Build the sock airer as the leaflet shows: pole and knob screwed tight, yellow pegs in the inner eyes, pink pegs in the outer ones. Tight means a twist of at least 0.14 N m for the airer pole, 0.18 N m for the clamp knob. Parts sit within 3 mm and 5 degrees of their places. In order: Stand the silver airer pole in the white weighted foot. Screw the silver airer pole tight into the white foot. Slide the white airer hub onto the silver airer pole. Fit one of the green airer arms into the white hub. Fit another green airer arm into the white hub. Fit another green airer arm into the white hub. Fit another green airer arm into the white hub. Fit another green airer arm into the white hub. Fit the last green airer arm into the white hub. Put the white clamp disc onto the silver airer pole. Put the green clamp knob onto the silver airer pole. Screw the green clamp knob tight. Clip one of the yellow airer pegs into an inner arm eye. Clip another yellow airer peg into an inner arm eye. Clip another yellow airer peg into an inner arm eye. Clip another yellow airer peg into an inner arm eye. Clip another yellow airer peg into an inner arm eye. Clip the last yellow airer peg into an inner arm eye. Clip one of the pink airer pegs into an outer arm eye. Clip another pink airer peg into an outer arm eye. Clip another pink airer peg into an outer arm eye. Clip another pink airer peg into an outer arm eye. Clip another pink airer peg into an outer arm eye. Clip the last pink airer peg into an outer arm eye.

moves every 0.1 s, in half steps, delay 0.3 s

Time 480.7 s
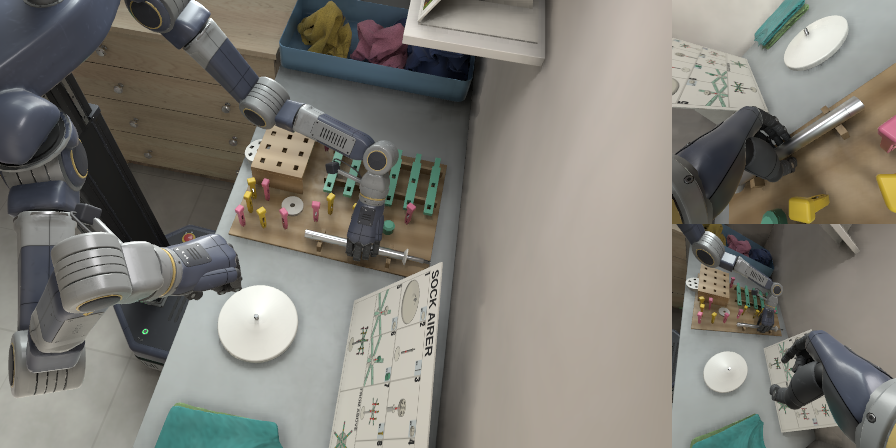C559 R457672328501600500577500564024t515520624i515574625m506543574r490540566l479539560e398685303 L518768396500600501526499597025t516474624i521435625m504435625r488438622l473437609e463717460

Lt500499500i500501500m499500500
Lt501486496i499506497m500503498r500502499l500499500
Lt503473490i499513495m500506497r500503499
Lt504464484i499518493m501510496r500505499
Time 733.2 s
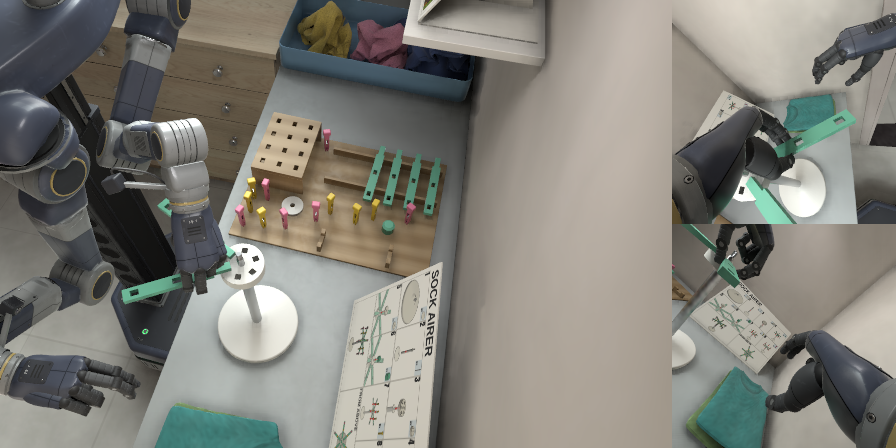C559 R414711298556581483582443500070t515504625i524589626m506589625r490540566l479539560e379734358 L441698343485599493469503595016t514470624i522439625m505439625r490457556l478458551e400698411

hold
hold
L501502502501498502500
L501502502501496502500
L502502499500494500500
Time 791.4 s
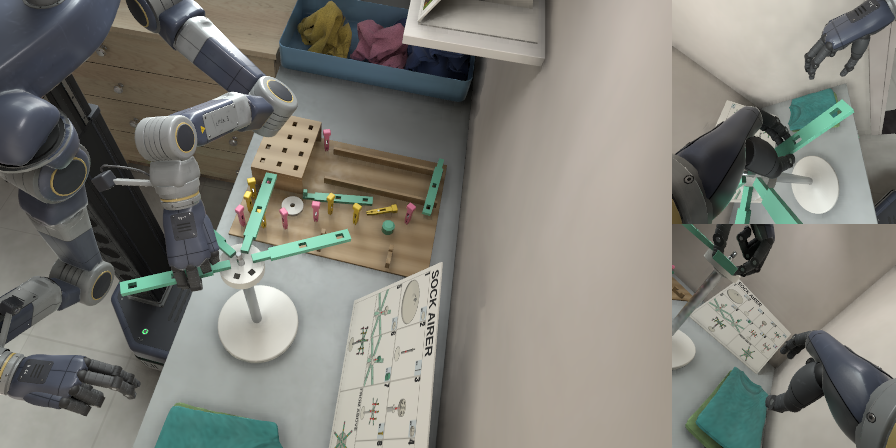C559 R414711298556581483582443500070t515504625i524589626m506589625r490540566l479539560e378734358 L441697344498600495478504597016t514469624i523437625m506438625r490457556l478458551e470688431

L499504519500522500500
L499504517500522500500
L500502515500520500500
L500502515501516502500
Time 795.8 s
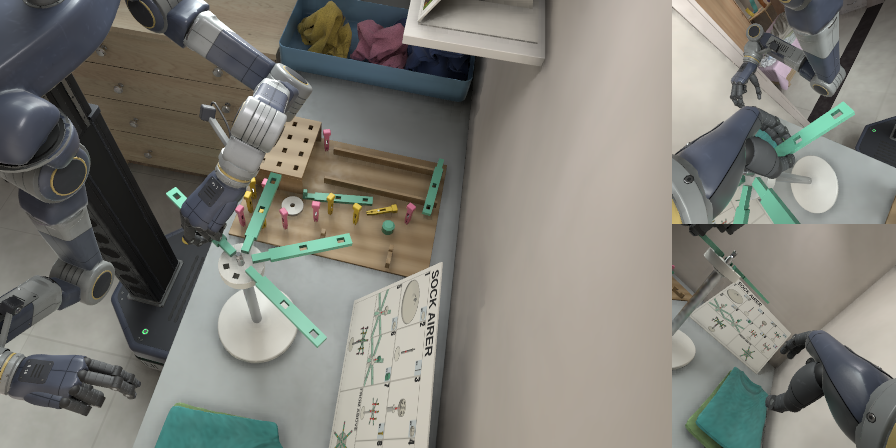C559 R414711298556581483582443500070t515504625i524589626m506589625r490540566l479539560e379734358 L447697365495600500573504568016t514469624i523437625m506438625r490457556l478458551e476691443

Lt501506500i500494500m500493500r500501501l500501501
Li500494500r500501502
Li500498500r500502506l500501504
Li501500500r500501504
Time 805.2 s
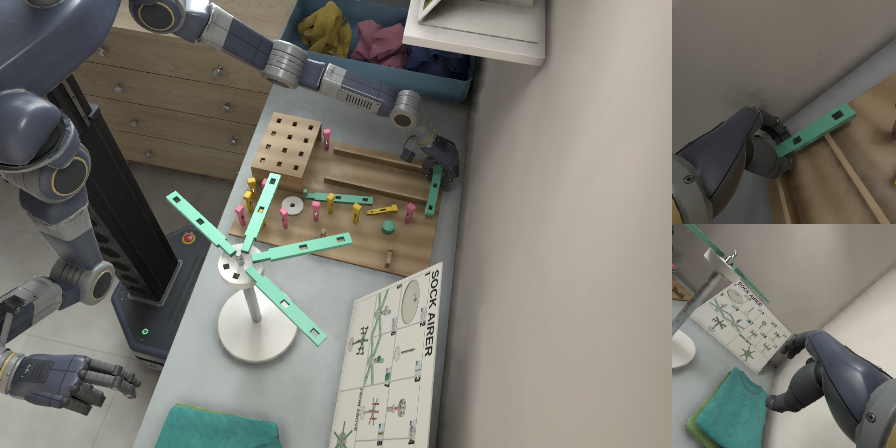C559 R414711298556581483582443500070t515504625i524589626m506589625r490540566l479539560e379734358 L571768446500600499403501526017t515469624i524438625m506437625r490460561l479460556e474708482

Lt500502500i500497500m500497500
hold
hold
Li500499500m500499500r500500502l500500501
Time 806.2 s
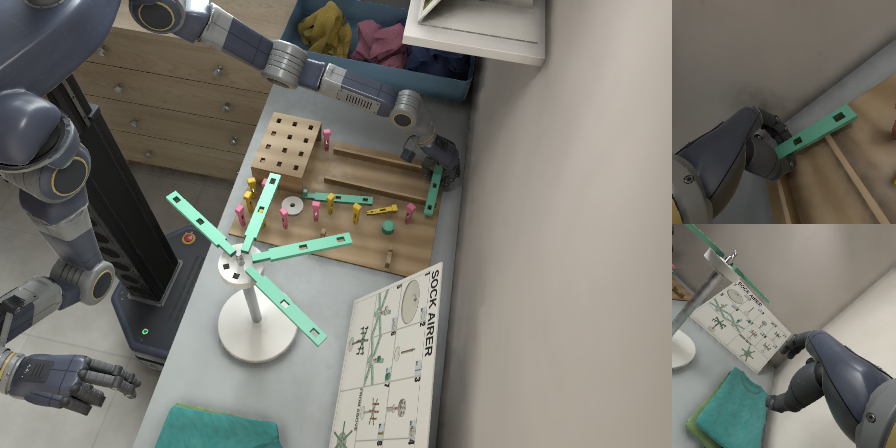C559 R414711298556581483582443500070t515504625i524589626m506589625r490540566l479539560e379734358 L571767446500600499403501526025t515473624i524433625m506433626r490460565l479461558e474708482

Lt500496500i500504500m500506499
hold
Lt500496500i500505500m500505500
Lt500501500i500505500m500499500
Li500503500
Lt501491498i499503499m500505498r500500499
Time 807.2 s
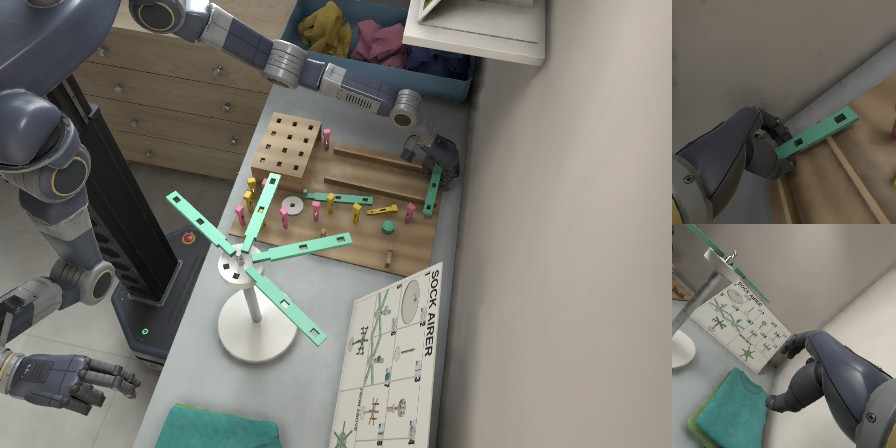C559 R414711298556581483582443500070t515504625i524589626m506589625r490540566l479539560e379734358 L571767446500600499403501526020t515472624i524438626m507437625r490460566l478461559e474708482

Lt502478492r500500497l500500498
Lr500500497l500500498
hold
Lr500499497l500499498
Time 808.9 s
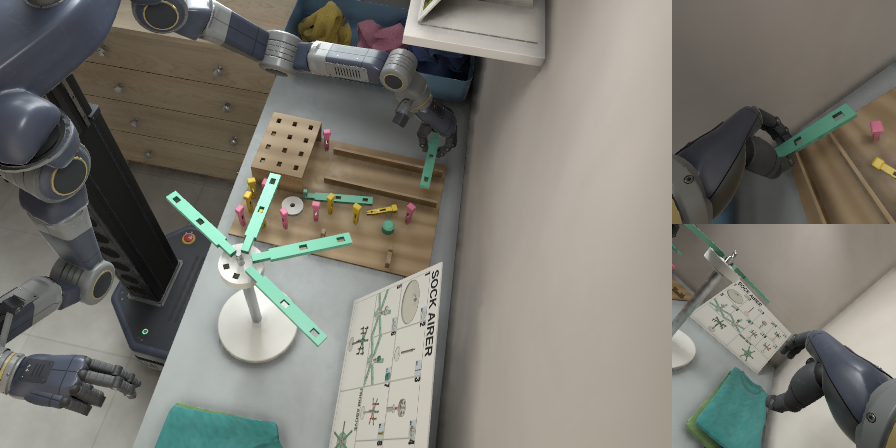C559 R414711298556581483582443500070t515504625i524589626m506589625r490540566l479539560e379734358 L562738448501600499403501526017t515469624i524438625m507438625r490458556l478458551e471708491

L427440478
L426442476
L426442474
L425440472
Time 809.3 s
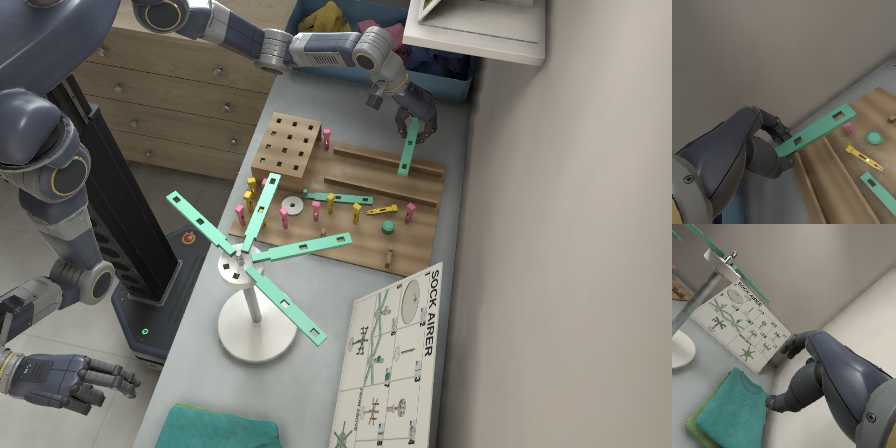C559 R414711298556581483582443500070t515504625i524589626m506589625r490540566l479539560e379734358 L547723445501600500403501525016t515469624i524438625m507438625r490458556l478458551e468710495

L425438472
L425440472e524476489
L425442472
L424442474
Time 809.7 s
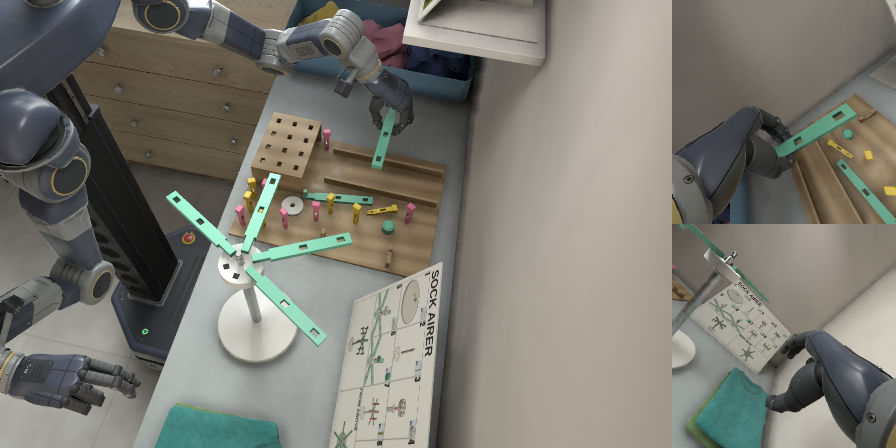C559 R414711298556581483582443500070t515504625i524589626m506589625r490540566l479539560e379734358 L531710439501600500403501525016t515469624i524438625m507438625r490458556l478458551e469710494

L423442472e539450491
L423444466e551412517
L429454456e554392520
L439468441499498502500e548396494
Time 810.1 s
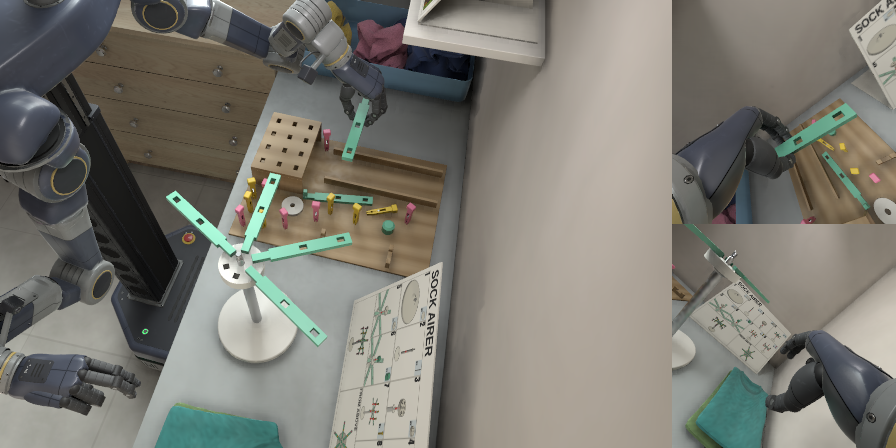C559 R414711298556581483582443500070t515504625i524589626m506589625r490540566l479539560e379734358 L514696433501600499403501525016t515469624i524438625m507438625r490458556l478458551e474705491

L449478423e540404465
L456484413e534408451
L459488408499500502500e526408445
L462490407e517406437
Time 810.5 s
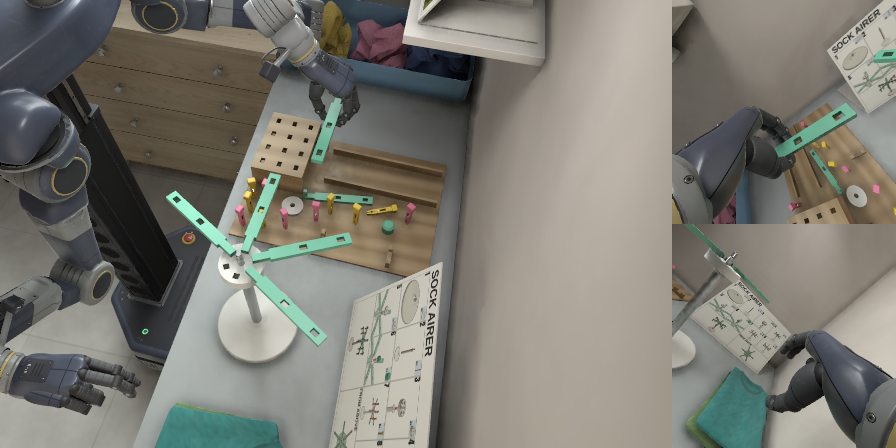C559 R414711298556581483582443500070t515504625i524589626m506589625r490540566l479539560e378734358 L500687422501600499403501525016t515469624i524438625m507438625r490458556l478458551e485685492

L463490409498498501500e508406433
L462490411e498410430
L459488410496500501500e487410427
L461490409496500501500e479430421
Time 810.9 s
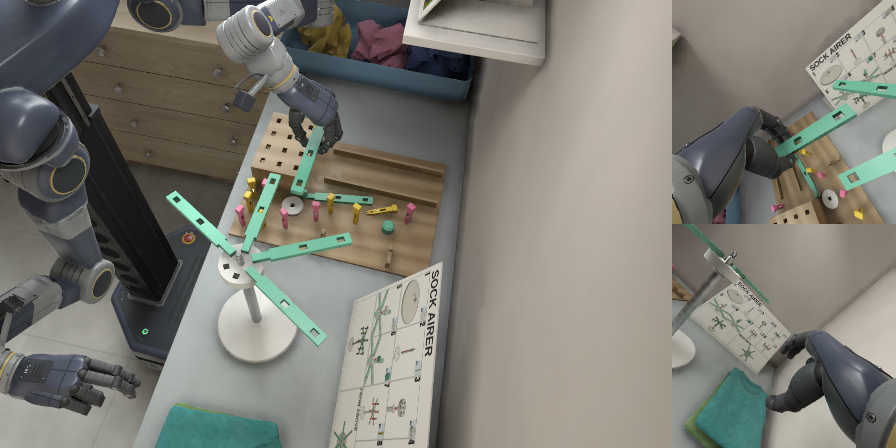C559 R414711298556581483582443500070t515504625i524589626m506589625r490540566l479539560e379733358 L492684402500600499403500524016t515469624i524438625m507438625r490458556l478458551e490664480

L461494409
L463494409e473486406
L465496410
L467498414
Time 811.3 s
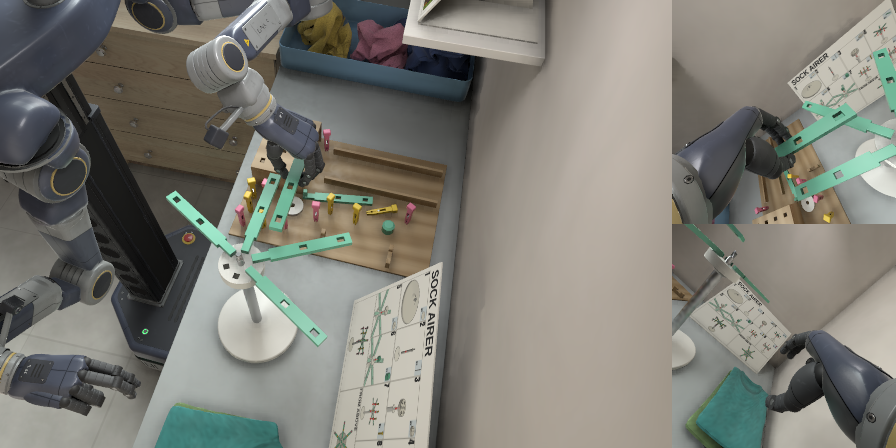C559 R414711298556581483582443500070t515504625i524589626m506589625r490540566l479539560e379734358 L483682382499600498403500523016t515469624i524438625m507438625r490458556l478458551e488645463

L469502413e459496418
L472502410
L472502410
L472504410
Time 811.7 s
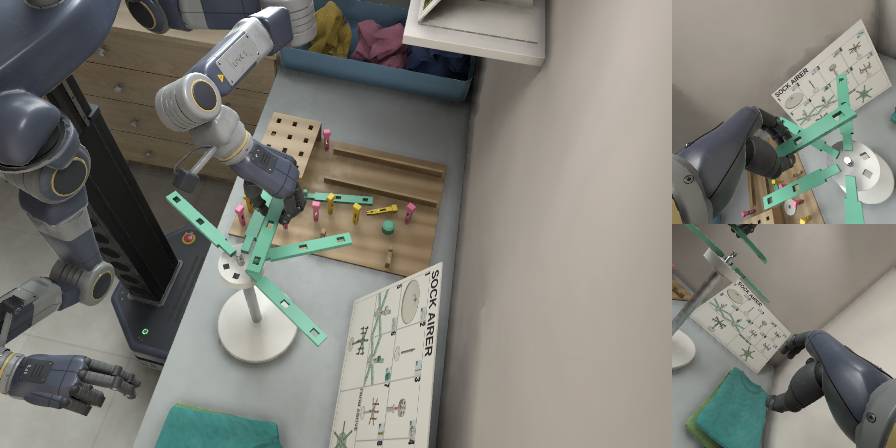C559 R414711298556581483582443500070t515504625i524589626m506589625r490540566l479539560e378734358 L476680362499600498403499523016t515469624i524438625m507438625r490458556l478458551e481644443

L469506409e426502424
L462508413
L455518432e428526440
L450536463
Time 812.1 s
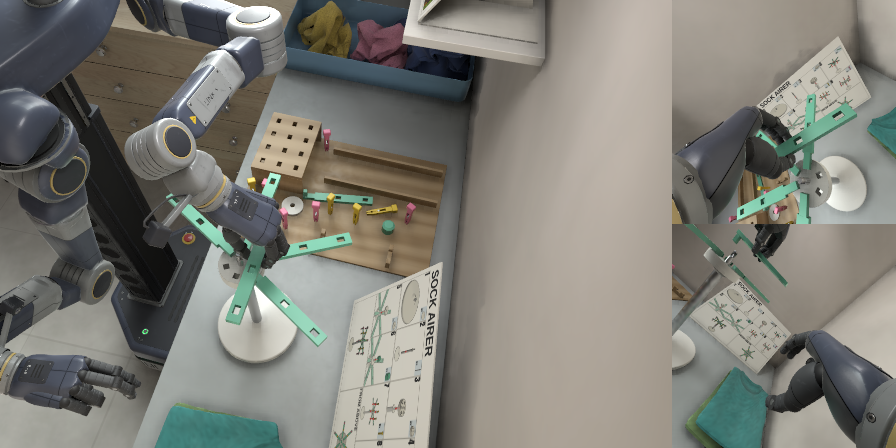C559 R414711298556581483582443500070t515504625i524589626m506589625r490540566l479539560e379733358 L470681341499600498403499523016t515469624i524438625m507438625r490458556l478458551e469644425

L457546490
L473538502
L487526504
L495512504
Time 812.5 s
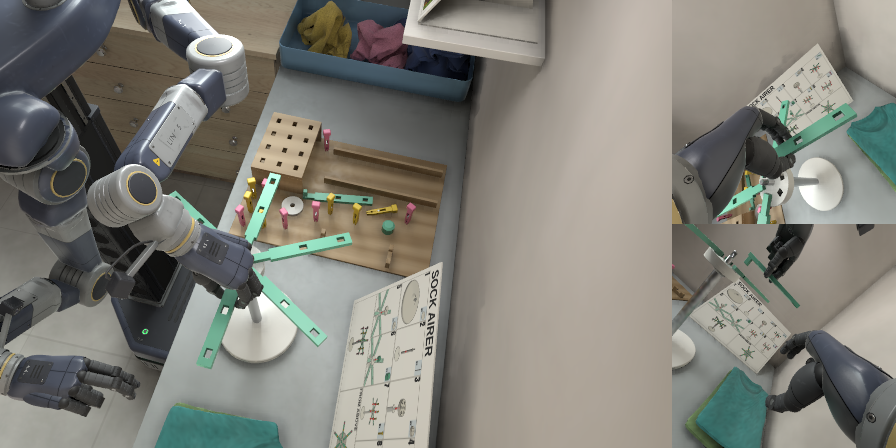C559 R414711298556581483582443500070t515504625i524589626m506589625r490540566l479539560e378734357 L460686328499600498403500523016t515469624i524438625m507438625r490458556l478458551e454648412

hold
hold
hold
hold
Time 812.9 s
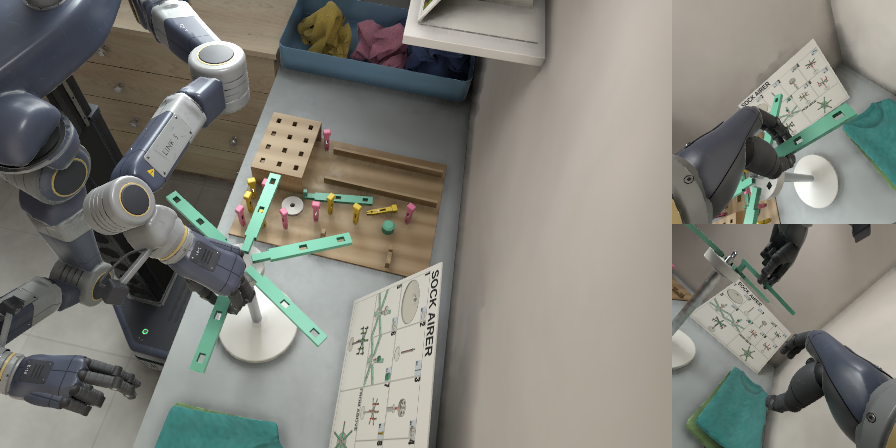C559 R414711298556581483582443500070t515504625i524589626m506589625r490540566l479539560e378734358 L458691328499600498403500523016t515469624i524438625m507438625r490458556l478458551e454651411

L499500504
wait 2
L499500504500498500500
hold
L499502502
Le501492502
Le501482502
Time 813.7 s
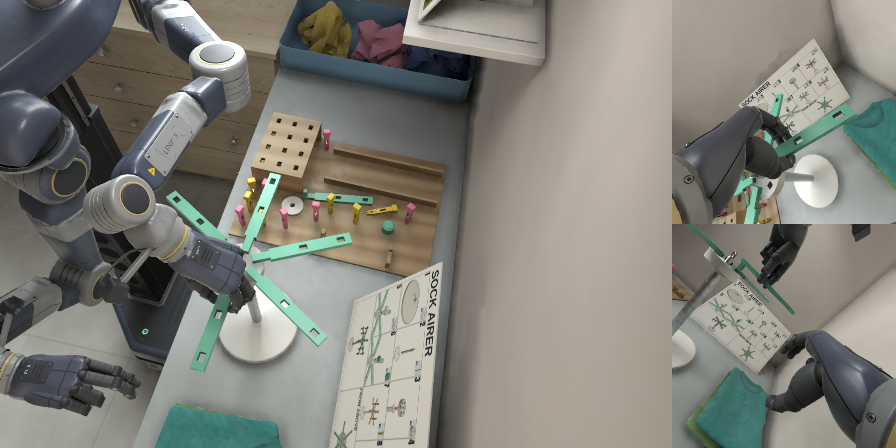C559 R414711298556581483582443500070t515504625i524589626m506589625r490540566l479539560e378734358 L458690329499600498403500523016t515469624i524438625m507438625r490458556l478458551e454651411

Lt501479493i498510497e499476504
hold
L501500502
hold
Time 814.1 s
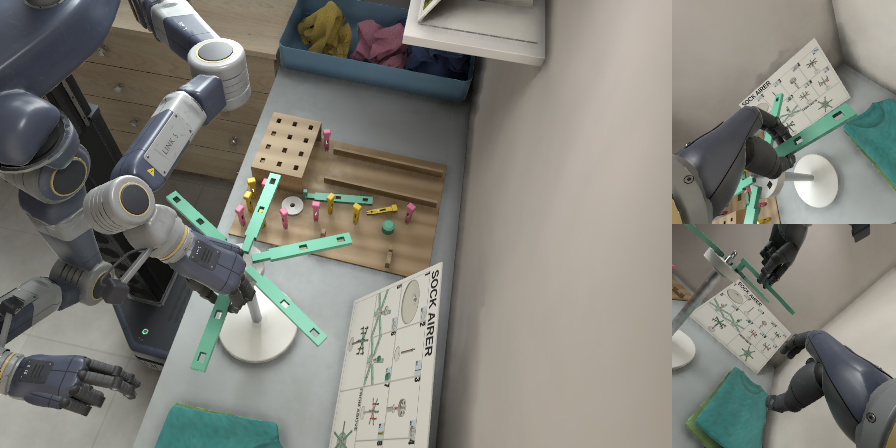C559 R414711298556581483582443500070t515504625i524589626m506589625r490540566l479539560e379733358 L458691329499600498403500523016t515469624i524438625m507438625r490458556l478458551e454649411

L499500502
hold
hold
L497504503
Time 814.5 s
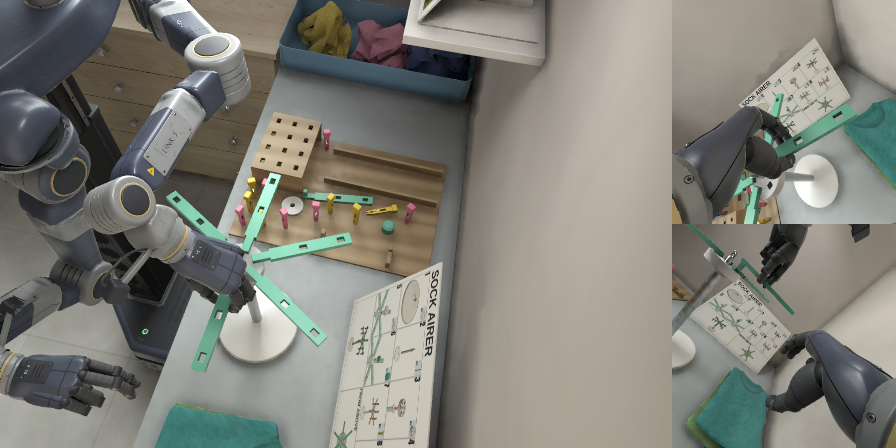C559 R414711298556581483582443500070t515504625i524589626m506589625r490540566l479539560e378734358 L458690329499600498403500523016t515469624i524438625m507438625r490458556l478458551e454648412

L495506506499502498500
L493504506
L493504504
L493504504
L495506504500502500500
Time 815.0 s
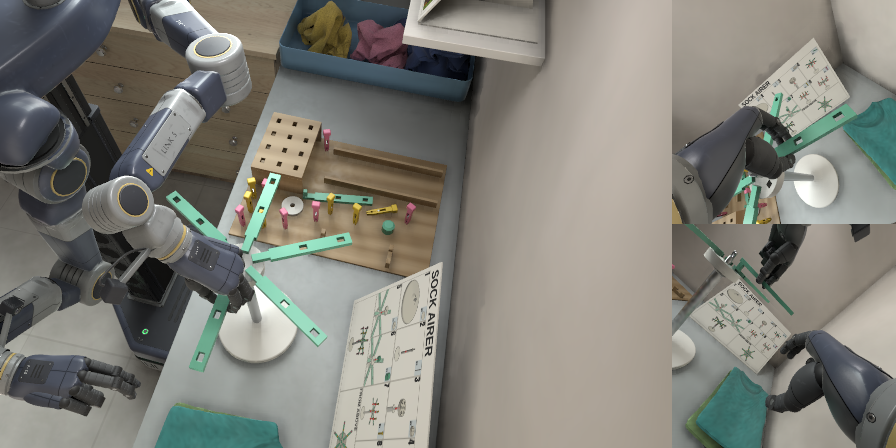C559 R414711298556581483582443500070t515504625i524589626m506589625r490540566l479539560e379734358 L457691329500600498403501524016t515469624i524438625m507438625r490458556l478458551e454648412

L497504505
hold
L499500502
hold
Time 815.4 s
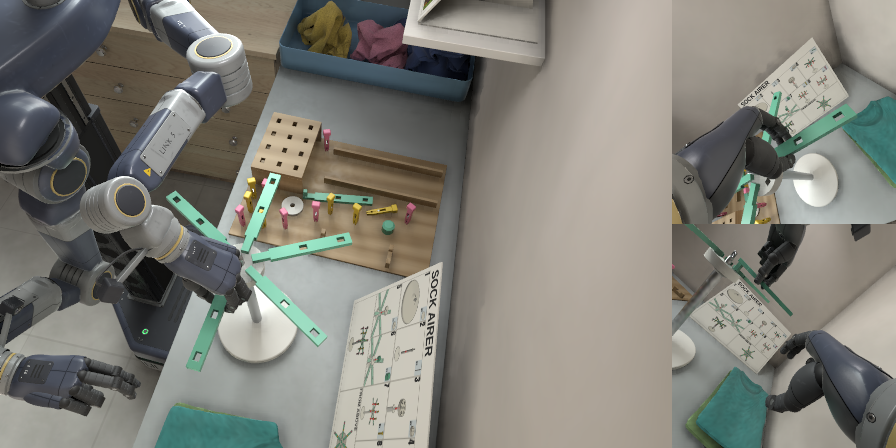C559 R414711298556581483582443500070t515504625i524589626m506589625r490540566l479539560e379734358 L456692329500600498403501524016t515469624i524438625m507438625r490458556l478458551e455648412

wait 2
L501502502498498501500
hold
L500502500499498498500
hold
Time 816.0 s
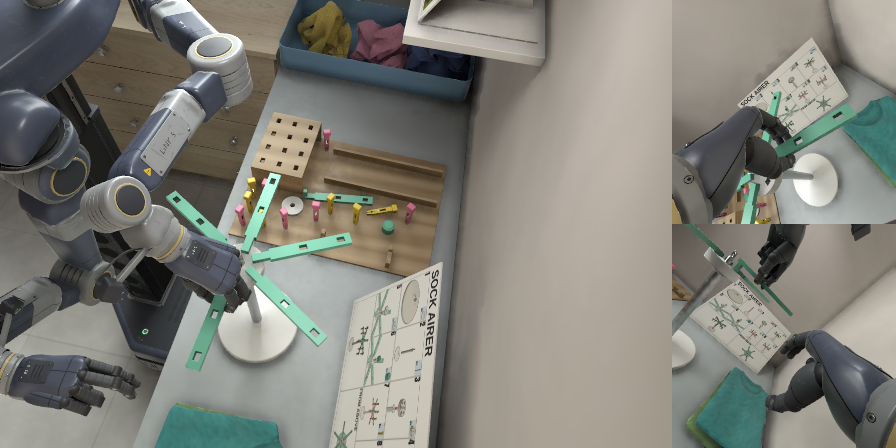C559 R414711298556581483582443500070t515504625i524589626m506589625r490540566l479539560e378734358 L456692329500600498403501524016t515469624i524438625m507438625r490458556l478458551e455648412

hold
hold
hold
hold
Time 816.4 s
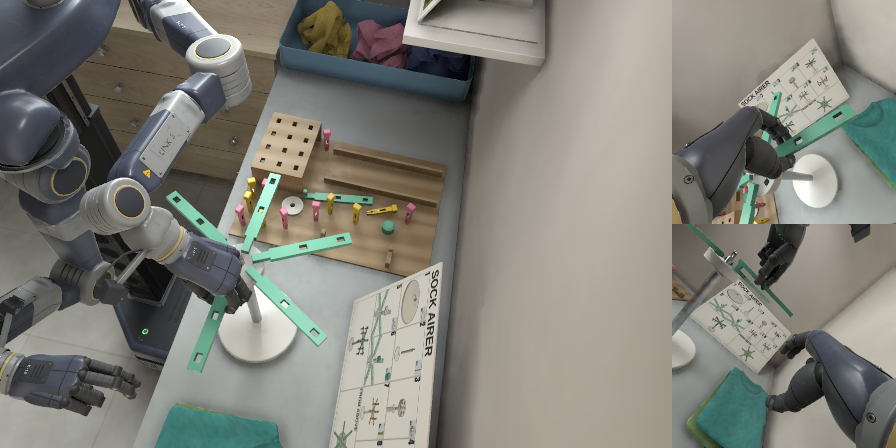C559 R414711298556581483582443500070t515504625i524589626m506589625r490540566l479539560e378734358 L456692329501600497403501523016t515469624i524438625m507438625r490458556l478458551e454648411

L499500504
hold
L499502504
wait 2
L501500504
hold
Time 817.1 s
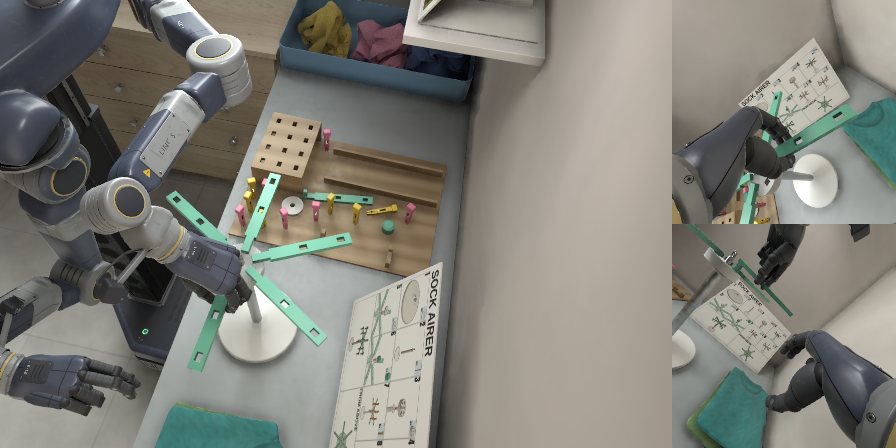C559 R414711298556581483582443500070t515504625i524589626m506589625r490540566l479539560e379734358 L456692329501600497403501523016t515469624i524438625m507438625r490458556l478458551e454648412

hold
L499502502
hold
hold
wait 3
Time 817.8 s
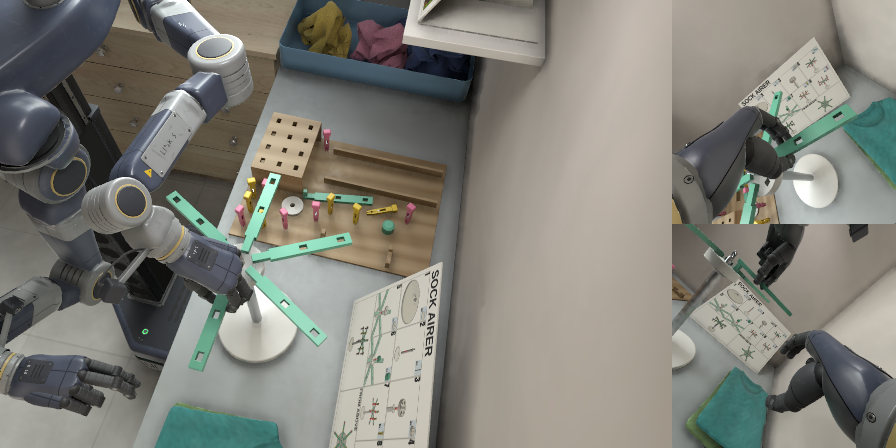C559 R414711298556581483582443500070t515504625i524589626m506589625r490540566l479539560e379734358 L457692329501600497403501523016t515469624i524438625m507438625r490458556l478458551e455649412

hold
Li499510497m498513495
L498500501
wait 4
L499500504500502500500
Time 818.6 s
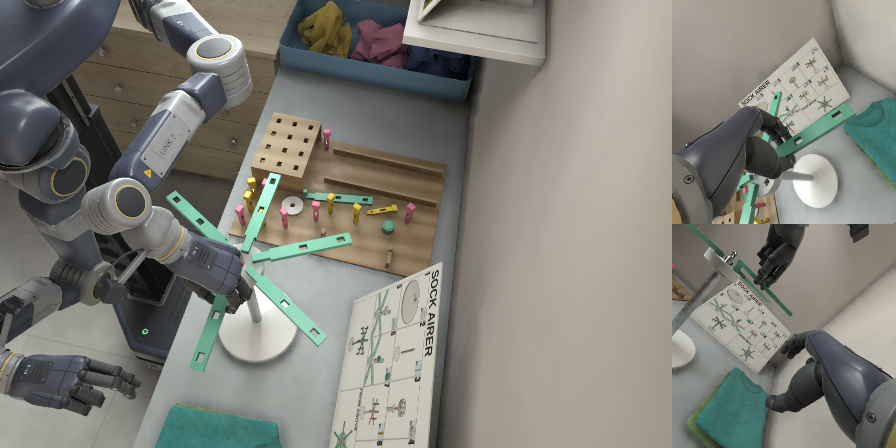C559 R414711298556581483582443500070t515504625i524589626m506589625r490540566l479539560e379734358 L457692329501600497403501523016t515470624i524438625m505439625r490458556l478458551e454649412

hold
hold
L501502502500502500500
hold
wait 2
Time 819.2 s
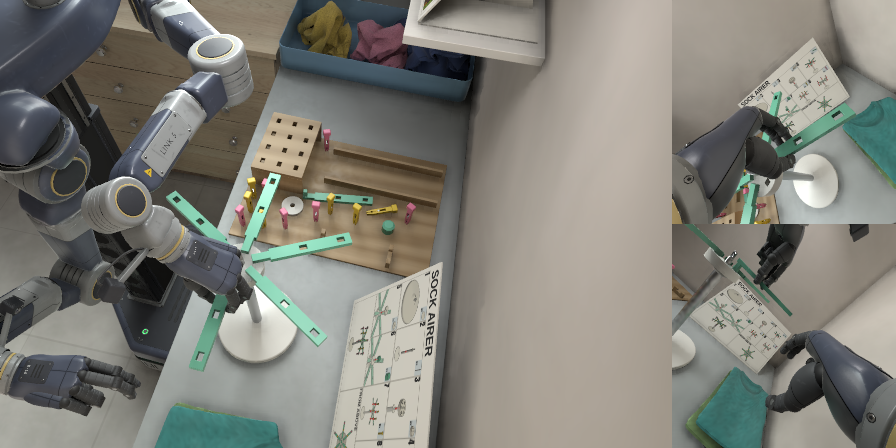C559 R414711298556581483582443500070t515504625i524589626m506589625r490540566l479539560e379734358 L457692329501600497403501524016t515470624i524438625m505439625r490458556l478458551e455648412

hold
L498500501
hold
L499502502
L499504502
L499506502
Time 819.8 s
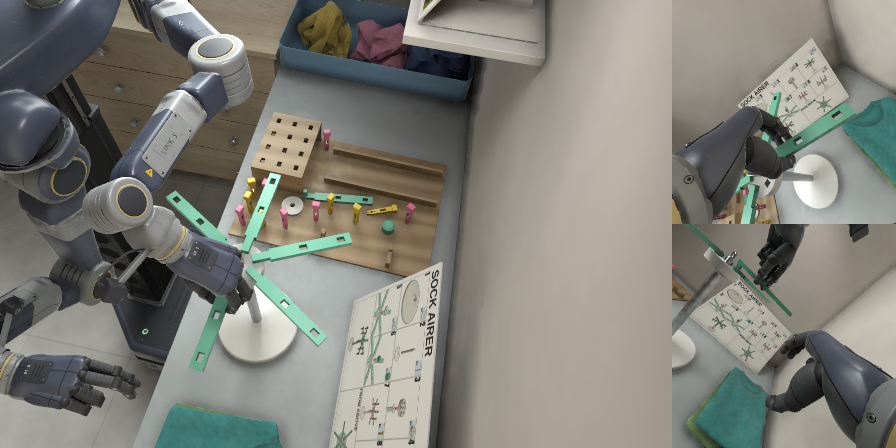C559 R414711298556581483582443500070t515504625i524589626m506589625r490540566l479539560e379734358 L457692329501600497403501525016t515470624i524438625m505439625r490458556l478458551e455649412

hold
hold
hold
hold
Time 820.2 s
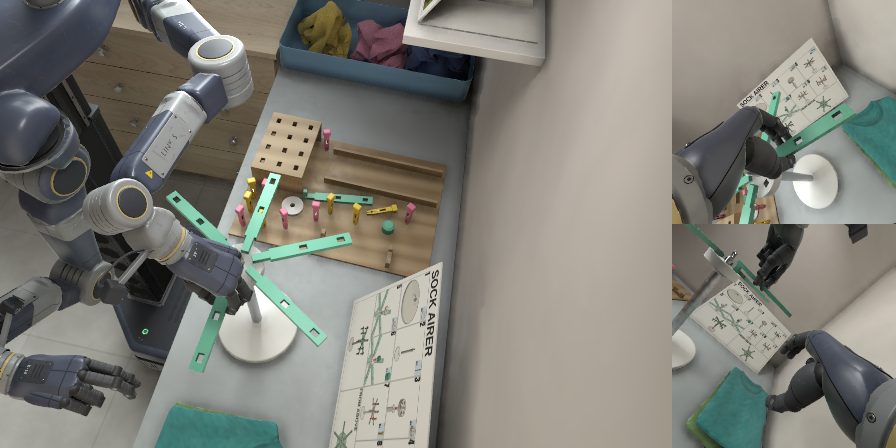C559 R414711298556581483582443500070t515504625i524589626m506589625r490540566l479539560e379734358 L457693329501600497403501525016t515470624i524438625m505439625r490458556l478458551e455649412

L499502502
L499504502t500478493m500511495e501494502
L499508502
L501508502
L501510502
L499510502
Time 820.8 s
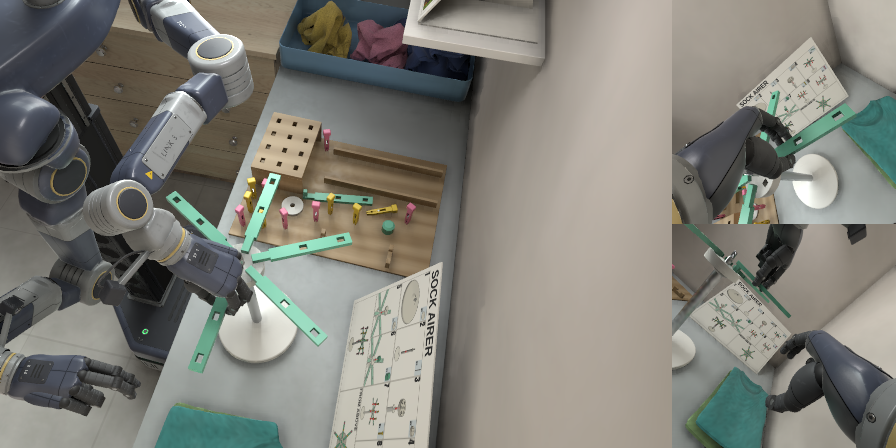C559 R414711298556581483582443500070t515504625i524589626m506589625r490540566l479539560e379734358 L457694329501600497403501525016t514470624i524439625m505439625r490458556l478458551e455649412

L499512502
L499510504
L499508504
L499506502
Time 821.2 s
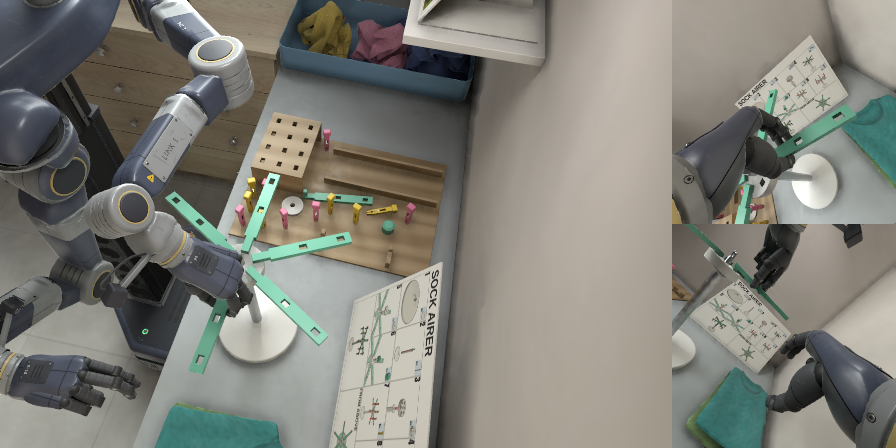C559 R414711298556581483582443500070t515504625i524589626m506589625r490540566l479539560e379734358 L456696329501600497403501525016t514470624i524439625m505439625r490458556l478458551e455649412

L501506502
hold
hold
hold
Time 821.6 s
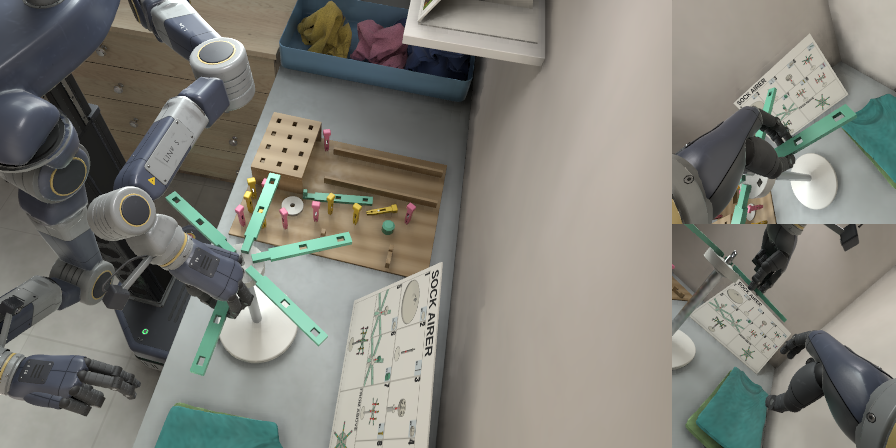C559 R414711298556581483582443500070t515504625i524589626m506589625r490540566l479539560e379734358 L457697329501600497403501525016t514470624i524439625m505439625r490458556l478458551e455650412

Lt500489497i499505499m500506498
Lt499500500i500501500m500501500
Lt500501500i500499500m500499500
Lt500502500i500497500m500497500
Lt500503500i500496500m500496500
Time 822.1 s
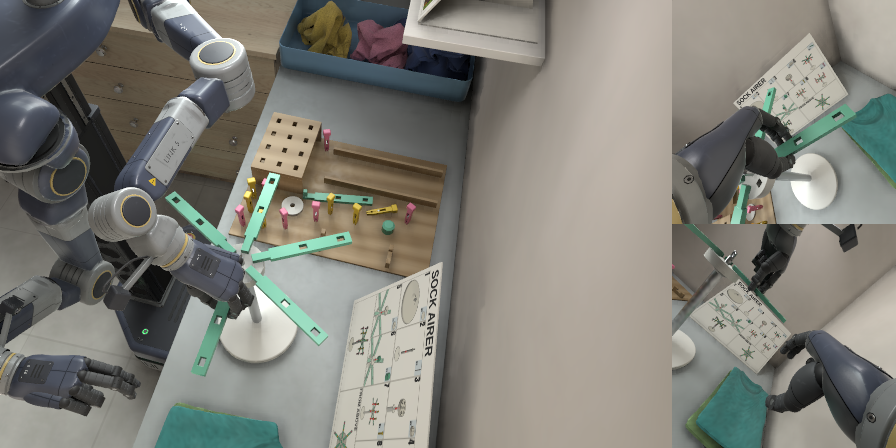C559 R414711298556581483582443500070t515504625i524589626m506589625r490540566l479539560e379734358 L457698329501600497403501525017t514470625i524438626m506438625r490458556l478458551e455651412

Lt500505500i500493500m500493500r500501502l500501501
Lr501503503l501503503
Lt501502500r500502506l500501504
Li500499500m501499500r500501504l500501503
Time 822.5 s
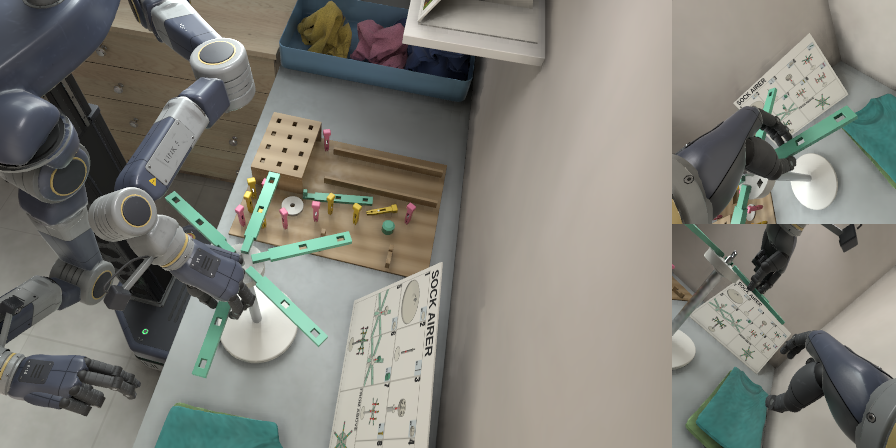C559 R414711298556581483582443500070t515504625i524589626m506589625r490540566l479539560e379734358 L457698329501600497403501525024t514474625i524435626m506435626r490458556l478458551e455651412

Lr500500503l500500506
Lr500500502
Lr500500502
Lr500500502
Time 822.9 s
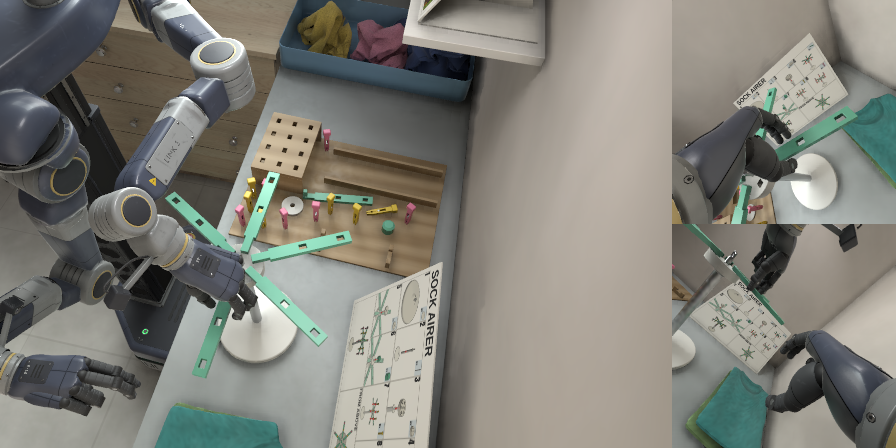C559 R414711298556581483582443500070t515504625i524589626m506589625r490540566l479539560e379734358 L457698329501600497403501525032t515477625i524430626m506430626r490460562l478460555e455651412

Lr500500502
Lr500500502
L499494504
L502480506
L510464512
L519450522
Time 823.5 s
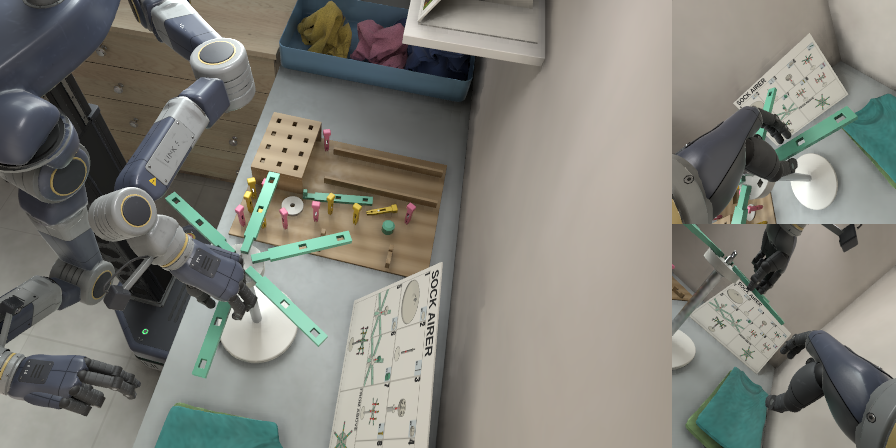C559 R414711298556581483582443500070t515504625i524589626m506589625r490540566l479539560e379734358 L457698329501600497403501525032t515477625i524430626m507430626r490460565l478460559e455651412

L533448536e535466534
L551454554
L557466569500504500500
L551478581500510500500e569482580
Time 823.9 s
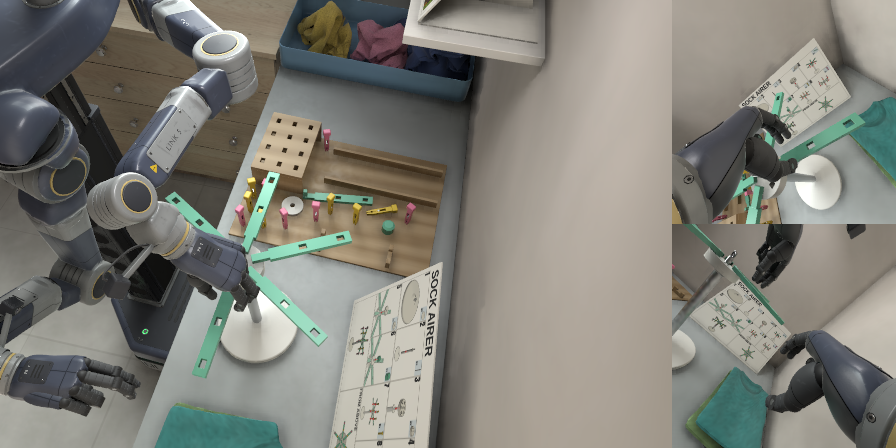C559 R414711298556581483582443500070t515504625i524589626m506589625r490540566l479539560e379734358 L459690331501600497403501525032t515477625i524430626m507430626r490460566l478460559e458647414

L542490588500514500500
L535498590502518501500
L530502589502520501500e555496596
L528506590502520501500
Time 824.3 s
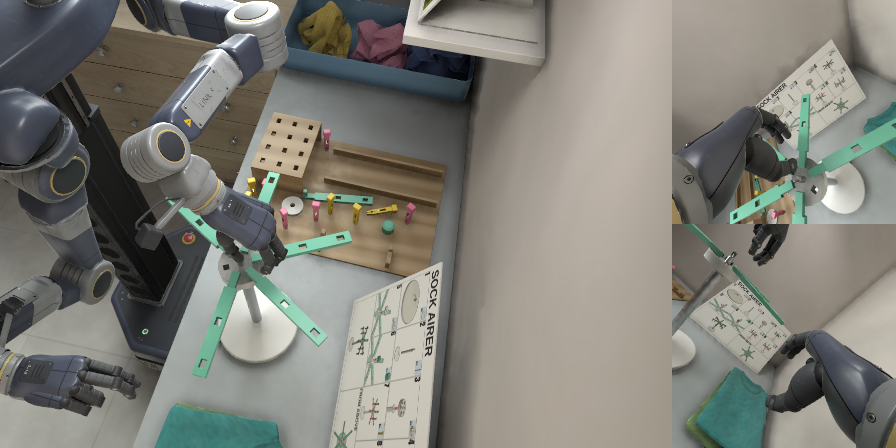C559 R414711298556581483582443500070t515504625i524589626m506589625r490540566l479539560e379734358 L470682345501600497404502528032t515477625i524430626m507430626r490460566l478460559e471642428

L527508592502520501500
L525510593502522501500e531510606
L527510592502522499500
L529512592502522499500
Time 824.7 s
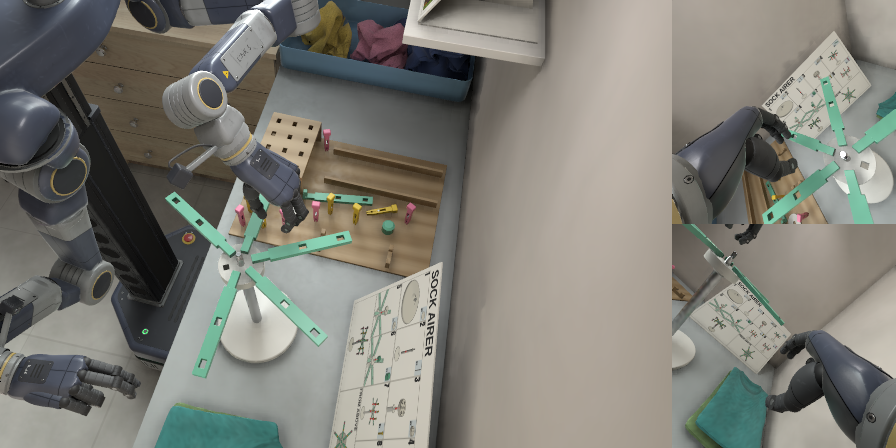C559 R414711298556581483582443500070t515504625i524589626m506589625r490540566l479539560e379733358 L478682365500600498409501542032t515477625i524430626m507430626r490460566l478460559e483641449

L532520589502526499500e505530617
L534526588502528499500
L531528587501530502500
L531528585501532502500e476550617
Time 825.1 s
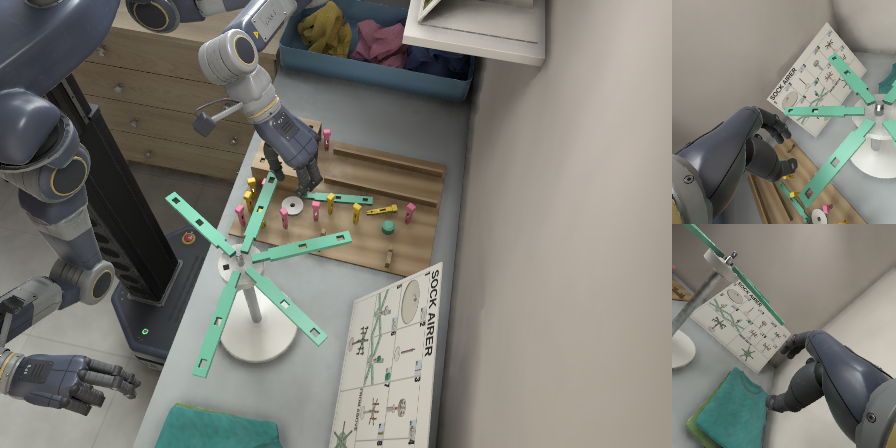C559 R414711298556581483582443500070t515504625i524589626m506589625r490540566l479539560e379734358 L484684385500600499417501556032t515477625i524430626m507430626r490460566l478460559e489645474

L531530585500532500500
L532532582500532500500
L534536580500532500500
L535540577500532500500e450554571
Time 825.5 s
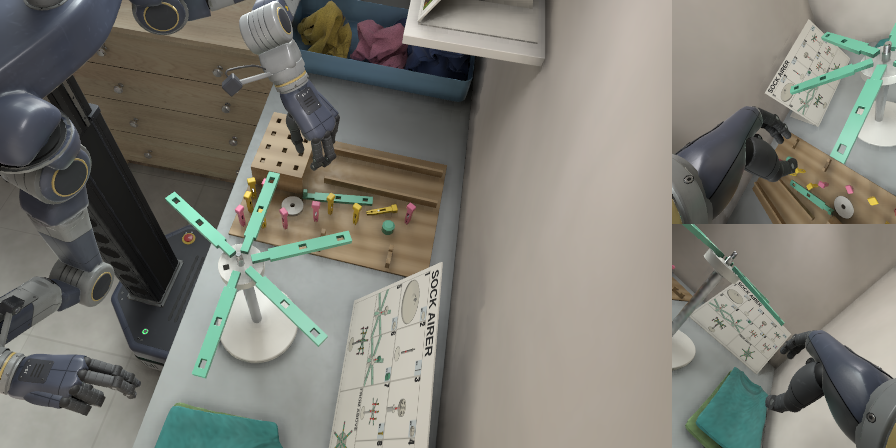C559 R414711298556581483582443500070t515504625i524589626m506589625r490540566l479539560e378734357 L491689404500600499432500574032t515477625i524430626m507430626r490460566l478460559e486655500

L535550569501532504500
L534562559500532506500
L537574548498530509500
L541578540498528509500
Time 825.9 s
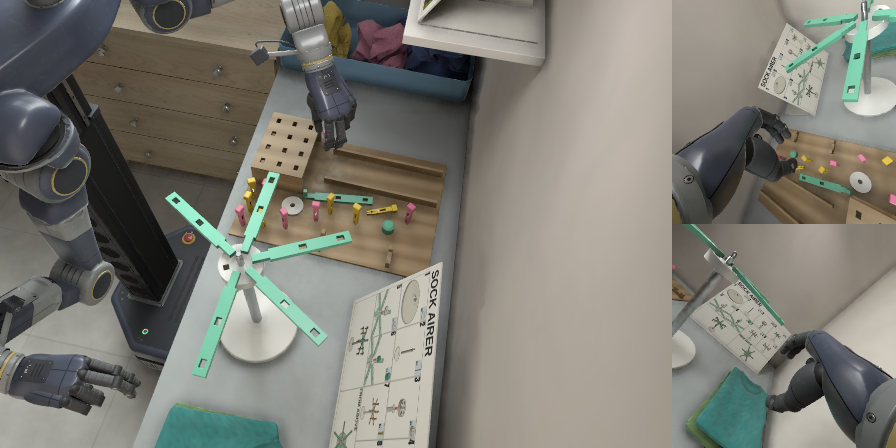C559 R414711298556581483582443500070t515504625i524589626m506589625r490540566l479539560e378734358 L499696421499600499452501588032t515477625i524430626m507430626r490460566l478460559e476668519

L542580536498528509500e492542494
L540582536498528509500
L537576533498526509500
L534568532498524509500
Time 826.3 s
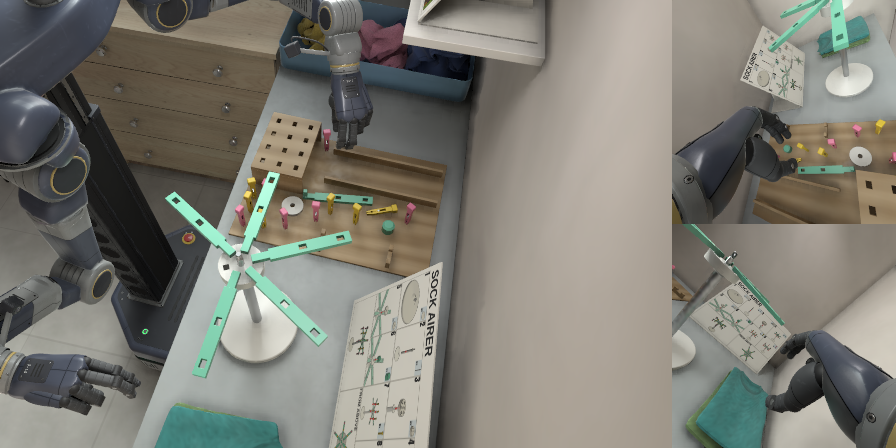C559 R414711298556581483582443500070t515504625i524589626m506589625r490540566l479539560e379733358 L507711432493600498473500596032t515477625i524430626m507430626r490460566l478460559e469681523

L526556526498518507500
L518542518499514504500
L511528509e507498490
L505512503500504500500
